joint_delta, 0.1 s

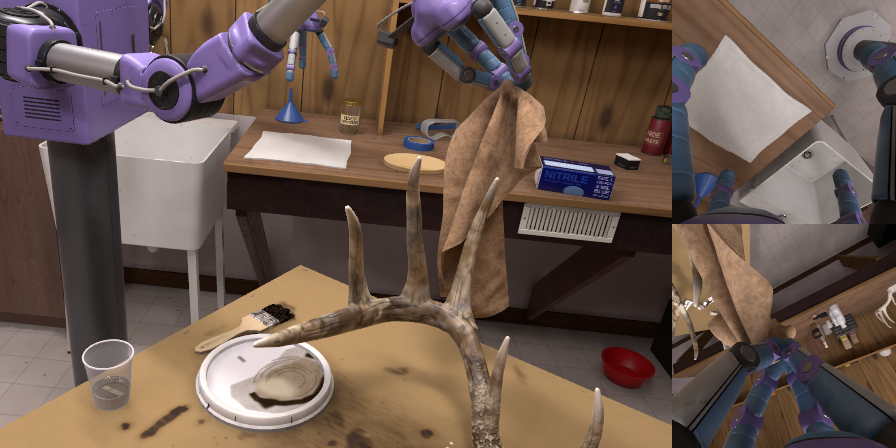R joints 83 21 53 55 -112 5, 867 -478 463, 72 4 -69, 65 33 69, 0, tips 0 -10 182, 8 0 183, -1 10 183, -13 5 180. L joints 0 139 117 -68 83 -96, 444 406 297, 0 0 -100, 0 -100 0, 195, tips 0 110 179, 110 0 179, 0 -110 179, -110 0 179. Camera 698 -1289 583, -5 91 -41, 99 10 9

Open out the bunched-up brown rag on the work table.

R500500500500500500499t500534475i452499465m501453464r543495467
